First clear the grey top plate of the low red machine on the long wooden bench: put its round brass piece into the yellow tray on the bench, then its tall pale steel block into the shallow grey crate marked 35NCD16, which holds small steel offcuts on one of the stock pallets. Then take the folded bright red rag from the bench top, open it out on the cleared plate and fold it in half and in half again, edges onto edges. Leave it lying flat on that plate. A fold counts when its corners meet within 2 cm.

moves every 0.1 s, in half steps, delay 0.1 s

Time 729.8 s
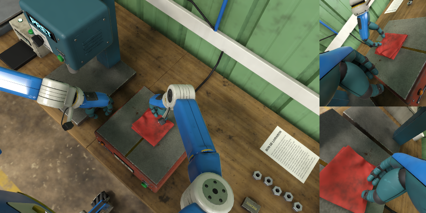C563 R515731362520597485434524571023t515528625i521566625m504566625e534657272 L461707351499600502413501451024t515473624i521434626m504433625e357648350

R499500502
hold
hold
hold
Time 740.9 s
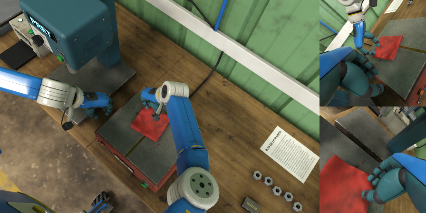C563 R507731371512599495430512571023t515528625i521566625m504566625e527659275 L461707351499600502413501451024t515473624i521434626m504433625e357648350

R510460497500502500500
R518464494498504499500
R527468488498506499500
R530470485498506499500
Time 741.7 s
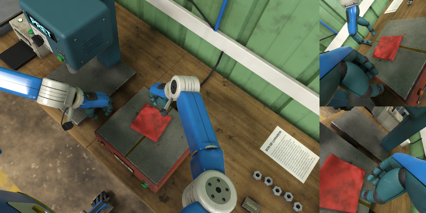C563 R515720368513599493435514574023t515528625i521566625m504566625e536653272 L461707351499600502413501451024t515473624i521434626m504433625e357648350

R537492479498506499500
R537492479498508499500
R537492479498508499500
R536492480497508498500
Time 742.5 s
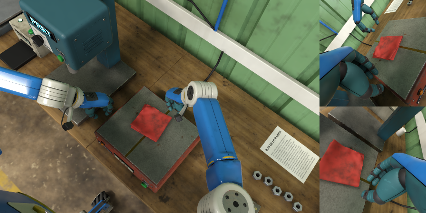C563 R529718361515598489442517579023t515528625i521566625m504566625e543652265 L461707351499600502413501451024t515473624i521434626m504433625e357648350

hold
R499492489t500495499i500505500m500505500 L498496496t500506500i500494499m500494500
R499486476502502501500t500483499i500517500m500515500 L495494496499500502500t500518500i500482499m500484500
R498476458503504502500t500472500i500528500m500528500 L491488495498500506500t500529500i500471500m500478501
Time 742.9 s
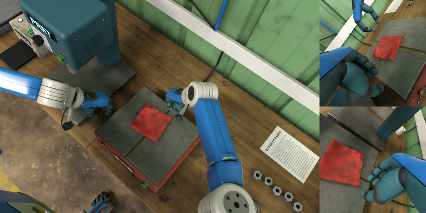C563 R529717361515598489442517580025t515527625i521567625m504567625e544651264 L461707351499600502413501451027t515474624i521433625m504432625e357648350

R495466442505504504500t500469500i500533499m500528502e547484445 L487482494497500507500t501529500i500470500m500472501
R495460432505504504500t500478499m500524500 L483480492497500507500m500477500
R495460429505506504500t500487498m500514499 L483482492497500507500t500513498m500484499
R494460431505506504500 L482482493497500507500i500496499
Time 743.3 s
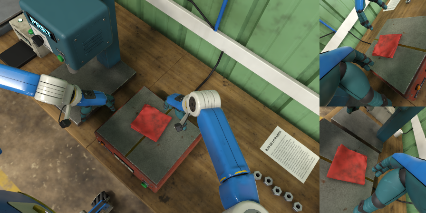C563 R528712351513599492444514582093t515493625i521604625m504599627e553649254 L458705350495600500413496451092t516506625i521398625m504401626e356644350

R492462433505506504500t500497499 L483482496497500507500
R494462434505506504500 L483482496497500507500
R494462434503506502500 L484482495495500506500
R495462432503504502500 L481482495495500506500
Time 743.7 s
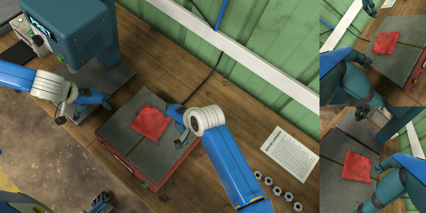C563 R527704338510599495448510585096t515488623i521604625m504606625e560646240 L455702350490599497413490451096t515512623i521395625m504394625e355639350

R494462431505504504500 L481482495495502509500
R494462431505506504500 L481482495495500509500
R492462433505506504500 L484482495497500507500
R494462434505506504500 L483484496497500507500
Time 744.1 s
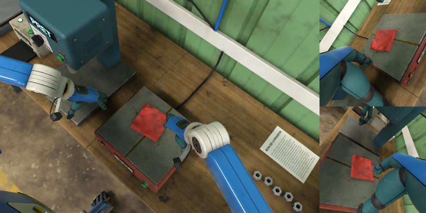C563 R526697325508600498451506587096t515488623i521604625m504606625e564642226 L451699349485599494414484452096t515512623i521395625m504394625e354634350

R494464434503506502500 L483484496497500507500
R494462434503506502500e505466433 L483484496497500507500
R494464437505504504500 L483484496497500507500
R494470449 L485486496
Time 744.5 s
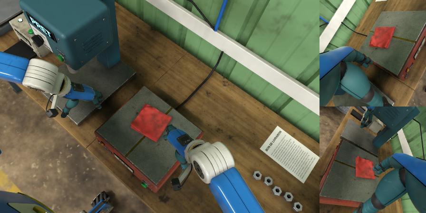C563 R525690312507600501455502589096t515488623i521604625m504606625e566637212 L448696349480598491415478452096t515512623i521395625m504394625e353630349

R496480466500502503500 L490490497498500503500
R498490483
hold
L500498500
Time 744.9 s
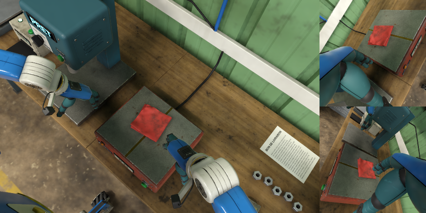C563 R524685304505600503456500590096t515488623i521604625m504606625e566633204 L445694348478597490415475453096t515512623i521395625m504394625e352628348

hold
hold
hold
hold
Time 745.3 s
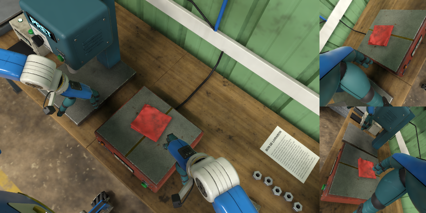C563 R525686305505600502456500590096t515488623i521604625m504606625e566633204 L446694349477597490415475453096t515512623i521395625m504394625e352628348

R498496499 L500496497
hold
hold
R498498499 L500498497
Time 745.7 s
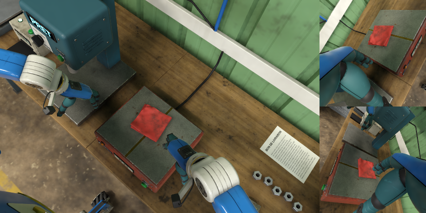C563 R524685305505600502456500590096t515488623i521604625m504606625e566633204 L446694349477597490415475453096t515512623i521395625m504394625e352628348

hold
hold
hold
hold
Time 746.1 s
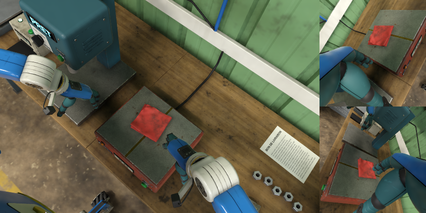C563 R524685305505600502456500590096t515488623i521604625m504606625e566633204 L446694348477597490415475453096t515512623i521395625m504394625e352628349

hold
hold
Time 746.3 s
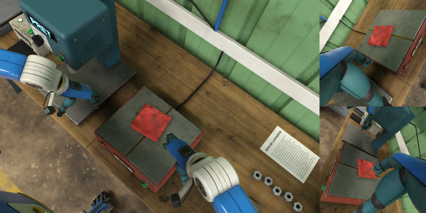C563 R524685305505600502456500590096t515488623i521604625m504606625e566633204 L446694348477597490415475453096t515512623i521395625m504394625e352628349

hold
hold
hold
hold
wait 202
done
